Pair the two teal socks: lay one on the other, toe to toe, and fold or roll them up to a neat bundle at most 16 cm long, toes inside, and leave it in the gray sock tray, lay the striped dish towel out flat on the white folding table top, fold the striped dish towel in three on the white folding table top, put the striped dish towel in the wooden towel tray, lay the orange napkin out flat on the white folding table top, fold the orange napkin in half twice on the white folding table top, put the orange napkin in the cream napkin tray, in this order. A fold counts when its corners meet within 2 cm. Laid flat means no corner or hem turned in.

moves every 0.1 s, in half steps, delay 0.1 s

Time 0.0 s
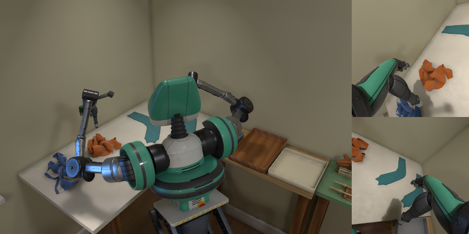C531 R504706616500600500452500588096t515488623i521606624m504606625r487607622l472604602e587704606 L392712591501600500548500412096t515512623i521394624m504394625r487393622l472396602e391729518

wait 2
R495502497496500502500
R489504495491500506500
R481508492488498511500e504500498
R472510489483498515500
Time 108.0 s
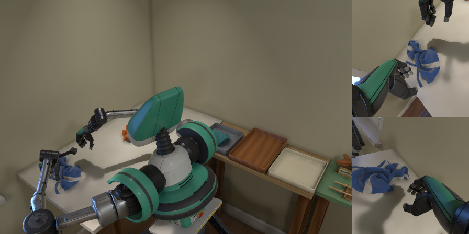C531 R382741573501600500407501538033t515523624i521571625m504571625r488572621l472574609e483706596 L360746522501600500552499415036t515478625i521427625m504427626r487427622l472425609e388708419

R450540477501516503500t500506499i500497500m500498500 L493534522502502501500
R460542484501516503500t500499500i500499500m500499500 L494534517500502500500
R472548489501514503500m501500500e474514474 L498540511500502500500
R479552491502510501500m500501500 L500540504
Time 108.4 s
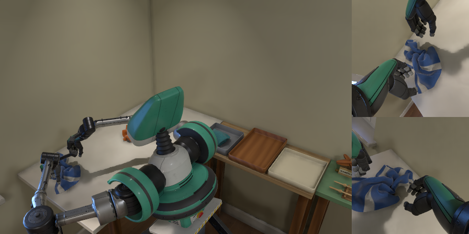C531 R370749568500600500413501548027t515527624i521570625m504570625r488572621l472573609e472709587 L358754528501600500551499414036t515479625i521428625m504427626r487427622l472425609e387710424

R489554495500506500500 L502540501
R494552494500504500500 L503538499
R498544496 L502530501
R499534497 L500522500500502500500
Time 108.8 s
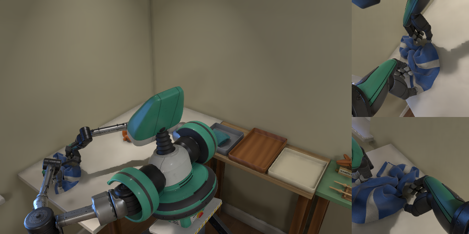C531 R367762566501600500415501553032t515523624i521570625m504571625r488572621l472573609e469714583 L358763528501600500551499414036t515479625i521428625m504427626r487427622l472425609e387713424

R500518500 L500512500
hold
hold
hold
hold
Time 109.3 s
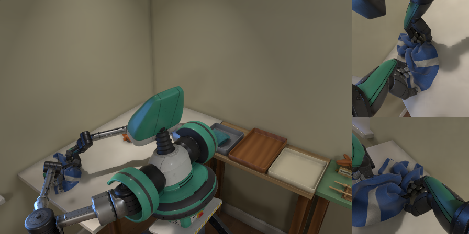C531 R367766566500600500415500553032t515523624i521570625m504571625r488572621l472573609e469715582 L358766528501600500550499413036t515479625i521428625m504427626r487427622l472425609e387713424

hold
R500502500 L501502498
R500504500 L501504498
R501506498 L500504500
R501506498 L500504500
L500506500
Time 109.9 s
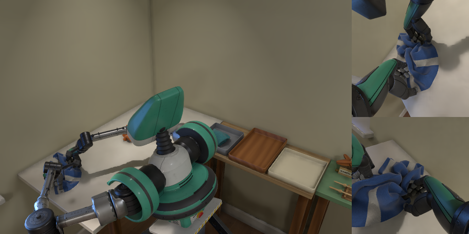C531 R367767566500600500416500553032t515523624i521570625m504571625r488572621l472573609e469716582 L358766528501600500550500413036t515479625i521428625m504427626r487427622l472425609e387714424

R502506501 L500506500
L501508498
R500506500500502500500 Li500499500
hold
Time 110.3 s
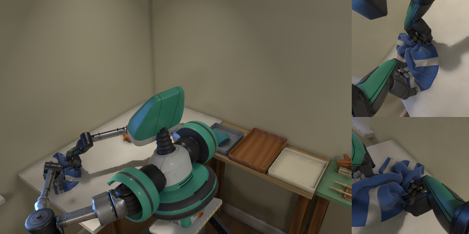C531 R367767566500600500415500553031t515524624i521570625m504571625r488572621l472573609e469716582 L358767528500600500550500413036t515479625i521428625m504427625r487427622l472425609e387714424

hold
Rt500498501 L500506500i501499500m500501500
Lt500501500
Rt500501500i500498500m500497500r500498500l500497500 Lt500497500i500502500m500503500r500503500l500503500
Rt500505500i500496500m500495500r500495500l500495500 Lt500495500i500504500m500505500r500506500l500505500
Rm500495500l500495500 L500508500i500504500m500505500l500505500
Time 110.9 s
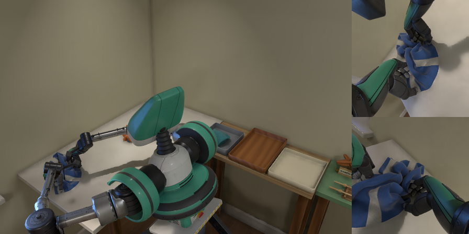C531 R367767566500600500416500554030t515524624i521569625m504569625r488571621l472572609e469716582 L358767528500600500550500413035t515478625i521428625m504429625r487429622l472427609e387714424

Ri500496500m500495500r500495500l500495500 Lt500495500i500505500m500505500r500506500l501505500
Rt500505500i500496500m500495500r500495500l500494500 L500506500t500495500i500504500m500505500r500506500l501505500
Rt500505500i500496500m500495500r500495500l500494500 Lt500494500i500504500m500505500r500506500l500505500
Rt500505500i500496500m500495500r500495500l501494500 L500508500t501494500i500505500m500505500r500506500l500505500
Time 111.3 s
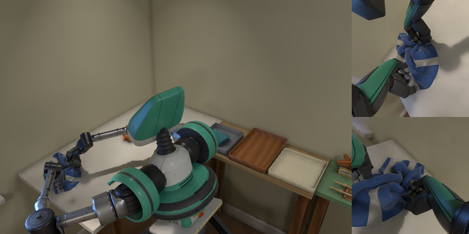C531 R367767566500600499416500554020t514528625i521563625m504562625r488563621l472563609e469716582 L358767528500600500550500413023t514472625i521434625m504436625r487437622l473434609e387714424

Rt501506500i500496500m500495500r500495500l501494500 Lt501494500m500505500r500506500l500505500
R500506504t501506500i500496500m500495500r500495500l500494500 Lt501494500i500505500m500505500r500506500l500505500
Rt501507500i500496500m500495500r500495500l500494500 Lt501494499i500505500m500505500r500506500l500505500
R499506502t500507499i500496500m500495500r500495500l500494500 Lt500493499i500505500m500505500r500506500l500505500
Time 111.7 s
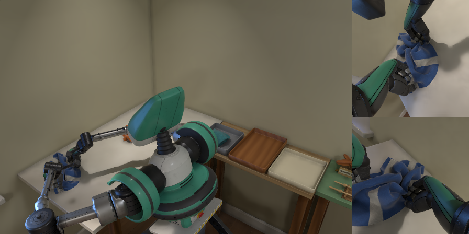C531 R367767566500600500416500554010t515533625i521559625m504557625r488558622l472557610e469716582 L358767528500600500550500413013t515468625i521439625m504441625r487444622l472439609e387714424

Rt500507499i500495500m500495500r500495500l500494500 L500506500t500494500i500505500m500505500r500506500l500505500
Rt500507499i500495500m500494500r500495500l500495500 Li500505500m500505500r500506499l500505500
Ri500495500m500494500r500495500 Lt500496500i500505500m500505500r500505499l500505500
Rt500501500i500494500r500495500 L498508499t500494500i500506500m500505500l500506500
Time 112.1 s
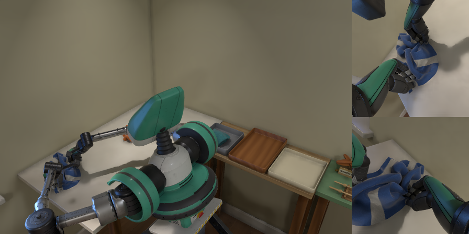C531 R367767566500600500416500554001t515537625i521555626m504551626r488552622l472550610e469716582 L358767528500600500550500413002t515462625i521444626m504447626r487451622l472445609e387714424

R499506502i500493499r500496500 Lt500493499i500507499m500506499
Rt500504499 Lt500496499i500507498m500506499
Rt501510497i499496498m501496498 Lt501492497i499505498m501503498
Rt501516495i499494497m501495497 L499508497t501487496i499507498m501504498
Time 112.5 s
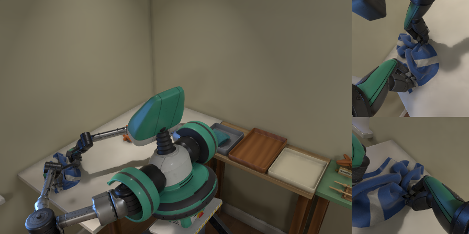C531 R367767566500600500416500554000t515535625i522551626m504549627r488547622l472549610e469716582 L358766529500600500550500413000t515463626i522447626m503449627r487453621l472451609e387714424

Rt501519494i499492497m501494497 Lt502481494i499509497m501505497
Ri499493497
Rm500493497 Lt502481494
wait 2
R508494503500504500500t502519494 L500496500498496499500i498510496
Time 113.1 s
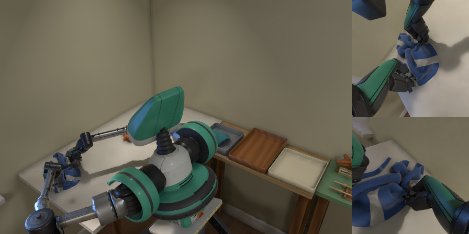C531 R367767566500600500416500554000t515536625i521550626m503549627r488547622l472549610e469716582 L358766528500600500550500413000t515462626i522447626m504448626r487453621l472451609e387714424

R516478505500508500500 L501480498498494499500
R522458510500512500500i499493497 L503462499500492500500
R528448511500514500500 L506450499500488500500
R530448510500516500500 L506448499500488500500
